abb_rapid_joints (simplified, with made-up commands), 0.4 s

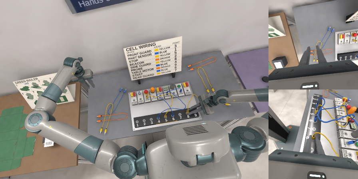R joints 68 69 -107 133 -102 32 -33, 361 -172 59, 0 66 -76, 100 0 1, 14. L joints 113 63 -113 92 -80 87 27, 599 482 277, 0 0 -100, 0 -100 0, 27. Torso joints 775. Base. Camera 29 108 1163, 47 7 -88, -13 -98 -15
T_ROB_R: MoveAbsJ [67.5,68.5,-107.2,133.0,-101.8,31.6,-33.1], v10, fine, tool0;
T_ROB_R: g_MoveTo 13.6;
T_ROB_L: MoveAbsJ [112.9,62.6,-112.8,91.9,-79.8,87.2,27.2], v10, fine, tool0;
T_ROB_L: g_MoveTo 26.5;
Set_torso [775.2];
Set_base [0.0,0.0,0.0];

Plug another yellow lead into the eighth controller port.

T_ROB_R: MoveAbsJ [67.6,68.4,-106.9,133.7,-103.4,32.9,-31.1], v10, fine, tool0;
T_ROB_R: g_MoveTo 28.6;
T_ROB_L: MoveAbsJ [113.1,62.7,-112.8,92.0,-79.8,87.3,27.2], v10, fine, tool0;
